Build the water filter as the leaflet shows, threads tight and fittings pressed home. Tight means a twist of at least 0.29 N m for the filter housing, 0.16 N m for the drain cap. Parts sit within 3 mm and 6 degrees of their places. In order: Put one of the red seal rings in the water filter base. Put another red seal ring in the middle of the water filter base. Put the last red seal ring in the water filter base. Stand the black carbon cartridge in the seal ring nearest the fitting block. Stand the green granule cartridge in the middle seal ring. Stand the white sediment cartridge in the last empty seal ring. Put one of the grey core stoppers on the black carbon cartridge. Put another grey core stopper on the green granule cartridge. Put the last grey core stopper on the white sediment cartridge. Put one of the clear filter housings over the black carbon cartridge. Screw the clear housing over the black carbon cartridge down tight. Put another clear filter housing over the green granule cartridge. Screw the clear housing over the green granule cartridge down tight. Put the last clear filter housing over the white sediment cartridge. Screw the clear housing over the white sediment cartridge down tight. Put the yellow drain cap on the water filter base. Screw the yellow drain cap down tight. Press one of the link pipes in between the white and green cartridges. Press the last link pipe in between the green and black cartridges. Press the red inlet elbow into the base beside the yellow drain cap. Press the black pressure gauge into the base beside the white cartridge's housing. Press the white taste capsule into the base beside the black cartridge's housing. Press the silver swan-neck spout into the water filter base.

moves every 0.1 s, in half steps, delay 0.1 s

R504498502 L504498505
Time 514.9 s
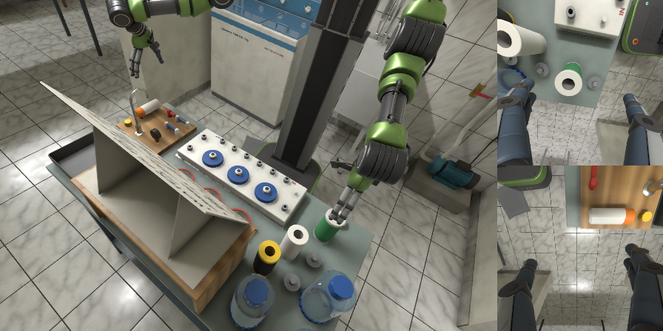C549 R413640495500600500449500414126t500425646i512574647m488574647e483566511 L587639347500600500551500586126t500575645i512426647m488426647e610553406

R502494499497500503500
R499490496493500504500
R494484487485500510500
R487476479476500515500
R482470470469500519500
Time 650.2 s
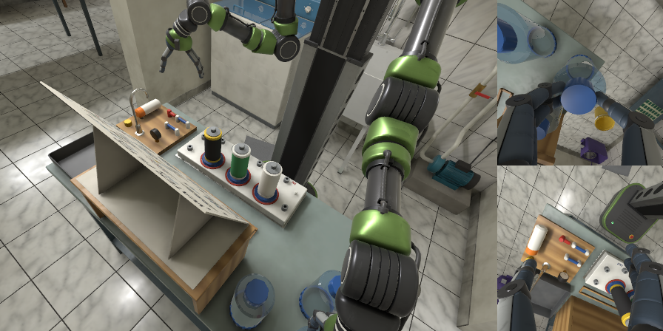C549 R452626473500600500600500501126t500425645i512574646m488574646e548599496 L548631257499600500485500401040t500528644i512471646m488471646e586564354

R501440501e497442500 L500438503e497436497
R501442501e497442500 L500440503e497436497
R501444501e497442500 L502440504e497436497
R500452503e501440501 L502446504e497434494
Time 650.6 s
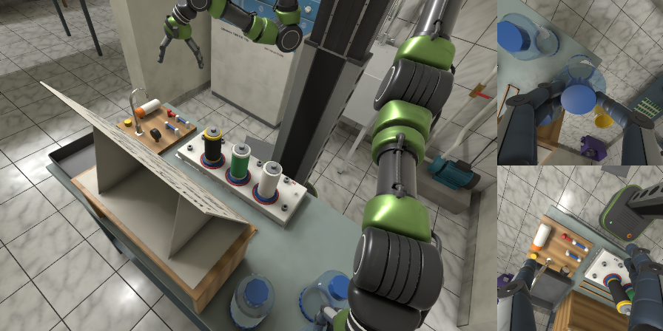C549 R452616473500600500600500501126t500425645i512574646m488574646e548590496 L548621257499600500485500401040t500528644i512471646m488471646e585555354

R500466503 L502462504
hold
hold
hold
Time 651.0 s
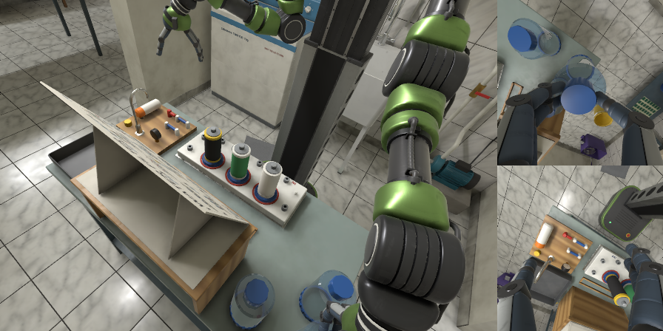C549 R452610473500600500600500501126t500425645i512574646m488574646e548582496 L548615257499600500485500401040t500528644i512471646m488471646e585547354

L500492503
L502484504
L502470507
L505446512
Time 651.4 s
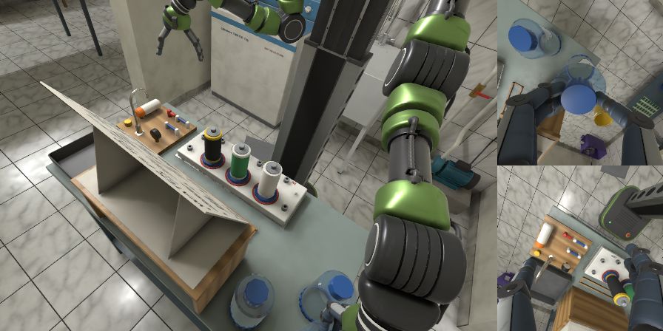C549 R452610472500600500600500501126t500425645i512574646m488574646e548582496 L548615257499600500485500401040t500528644i512471646m488471646e586547354

L505424518
L507406522
L506398527
L506402535
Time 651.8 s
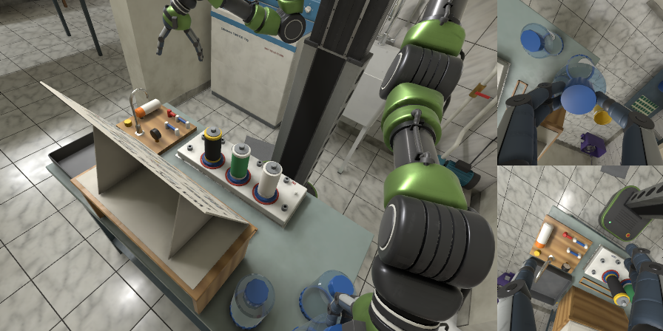C549 R452610473500600500600500501126t500425645i512574646m488574646e548582496 L549605259499600500485500401040t500528644i512471646m488471646e587551356

L507410546
L509430568
L509450589
L510470609
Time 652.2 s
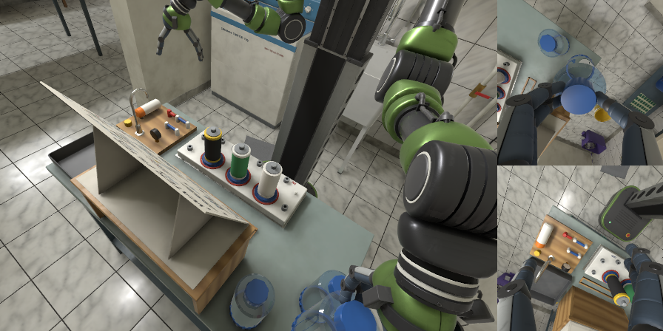C549 R452610473500600500600500501126t500425645i512574646m488574646e548582496 L550591265499600500485499401040t500528644i512471646m488471646e587555360

L509482621
L509488630
L510490633
L508492634
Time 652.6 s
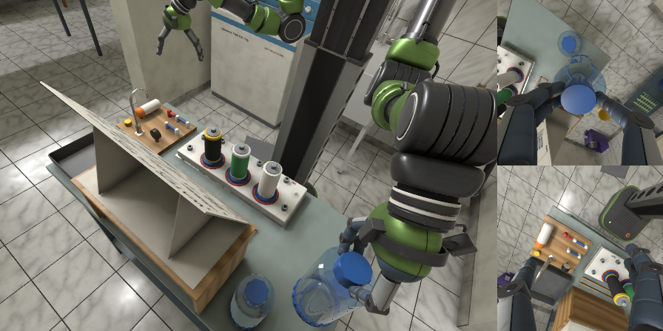C549 R452610473500600500600500501126t500425645i512574646m488574646e548582496 L551588282499600499485499401040t500528644i512471646m488471646e590565372

L510494633
L510496633
L508496631
L500496629
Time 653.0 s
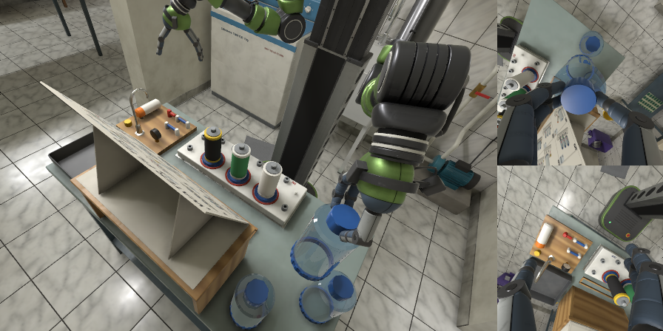C549 R452610473500600500600500501126t500425645i512574646m488574646e548582496 L552587303499600499485499401039t500528644i512471646m488471646e594574385

L489496625t500480494i500518495
L474496622
L459496617501502499500
L443498613
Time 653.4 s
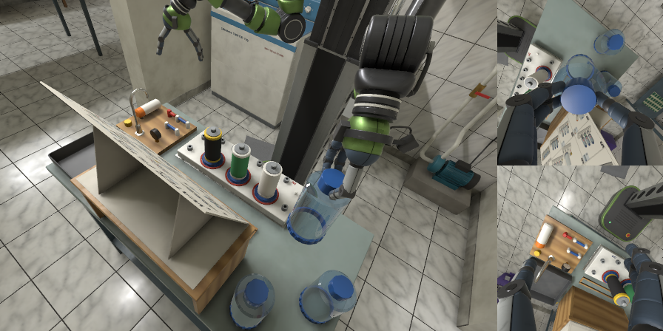C549 R452610473500600500600500501126t500425645i512574646m488574646e548582496 L551586322499600499485499401039t500528644i512471646m488471646e597579397

L433498610501504499500
L425498607
L423498606503506500500
L422498605
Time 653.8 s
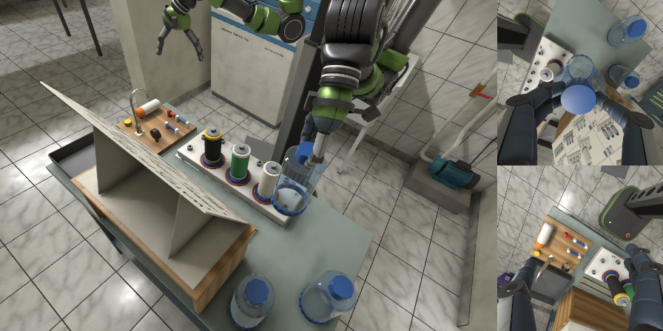C549 R452610473500600500600500501126t500425645i512574646m488574646e548582496 L541586339500600499483499401039t500528644i512471646m488471646e596581405

L422498605501506501500
L422498602
L422500602500504500500
L422500602500504500500
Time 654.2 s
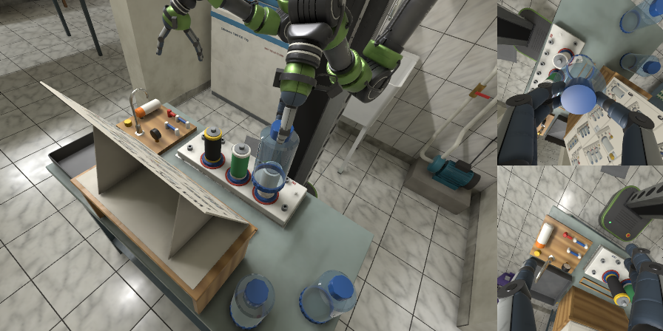C549 R452610473500600500600500501126t500425645i512574646m488574646e548582496 L529587355500600500481500402039t500528644i512471646m488471646e592581409

L420498603501504501500
L420498603501504501500
L420498603501504501500
L422498605501506501500
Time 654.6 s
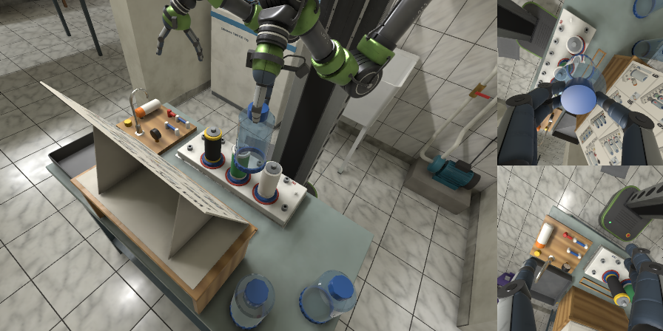C549 R452610473500600500600500501126t500425645i512574646m488574646e548582496 L516587371500600500479500402039t500528644i512471646m488471646e587580413

L422496605
L423496603501504501500
L422496602500504500500
L424498599500504500500
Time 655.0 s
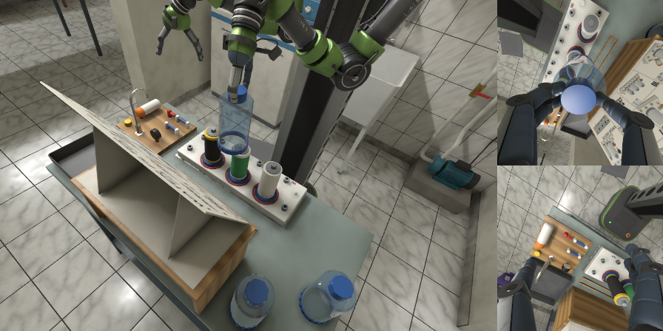C549 R452610473500600500600500501126t500425645i512574646m488574646e548582496 L503587387500600500476500403039t500528644i512471646m488471646e579577417

L428496594500504500500
L443496575501504501500
L460496556
L479496532
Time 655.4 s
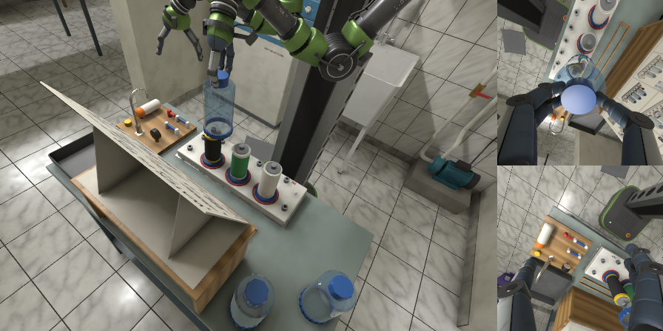C549 R452610473500600500600500501126t500425645i512574646m488574646e548582496 L491587402500600500474500403039t500528644i512471646m488471646e571573421

hold
hold
hold
hold
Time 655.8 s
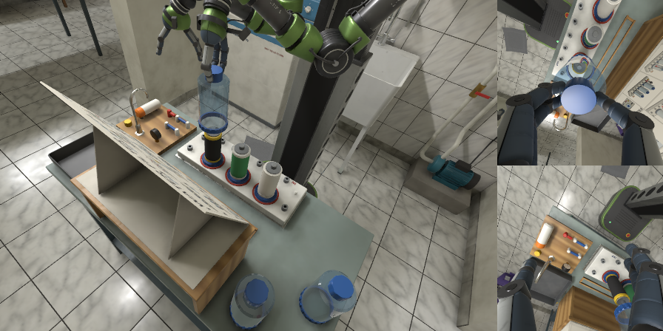C549 R452610473500600500600500501126t500425645i512574646m488574646e548582496 L488587406500600500473500404039t500528644i512471646m488472646e569572423

hold
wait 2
L506498500
hold
hold
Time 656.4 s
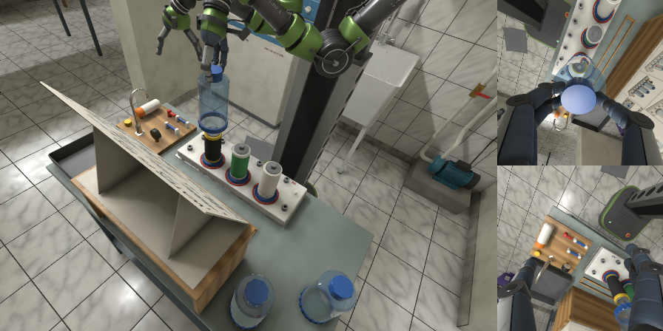C549 R452610473500600500600500501126t500425645i512574646m488574646e548582496 L488587406500600500473500404039t500528644i512471646m488472646e569572423

hold
hold
L504508501
L504518501
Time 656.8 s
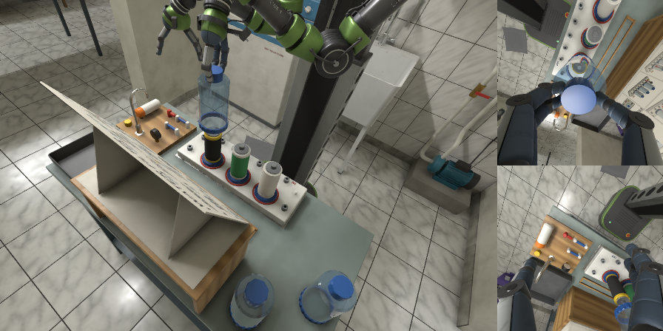C549 R452610473500600500600500501126t500425645i512574646m488574646e548582496 L488587406500600500473500404039t500528644i512471646m488472646e569572423

L504538501500498500500
L504554501500492500500
L504564501500482500500
L506568503500470500500
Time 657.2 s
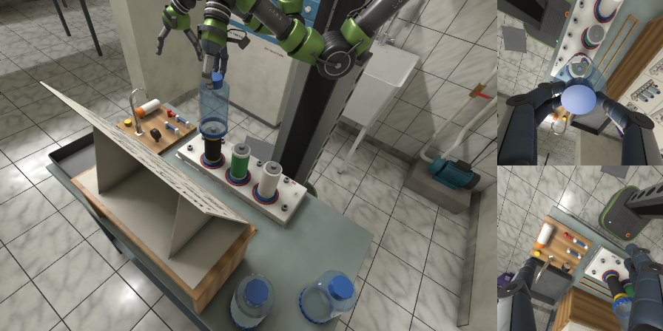C549 R452610473500600500600500501126t500425645i512574646m488574646e548582496 L488593406500600500475500403039t500528644i512471646m488472646e571573423

L504568501499460501500
L504568501499456501500
L503568500499454501500
L503568500500452500500
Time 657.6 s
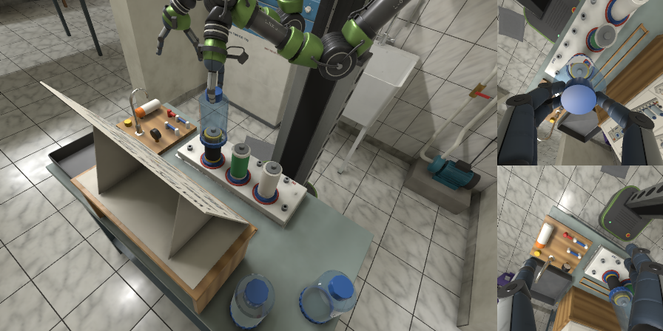C549 R452610473500600500600500501126t500425645i512574646m488574646e548582496 L488605406500600500496500400039t500528644i512471646m488472646e572574423

L504570498500452500500
L506570500500452500500
L506568500500454500500
L506562500500456500500
